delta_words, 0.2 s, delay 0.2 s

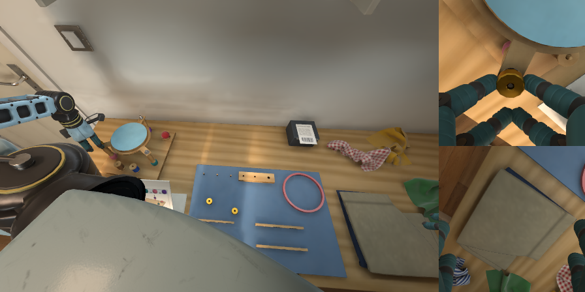R 542 426 6, 0 100 0, -52 0 85, 112, tips 19 -66 131, 19 66 131, -19 66 131, -19 -66 131. L -505 567 363, -7 100 -6, 67 0 -74, 20, tips 19 17 130, 19 -19 130, -19 -5 130, -19 6 130. Base. Head 29 57. Camera 708, 0 84 54, 100 0 0

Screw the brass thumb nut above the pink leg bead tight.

R right 0i500500500m500500500r500500500 L left 5 down 1 away 11 cw 38 close 15t500491497i500513496m500512494r500487494 B500500500 E500499
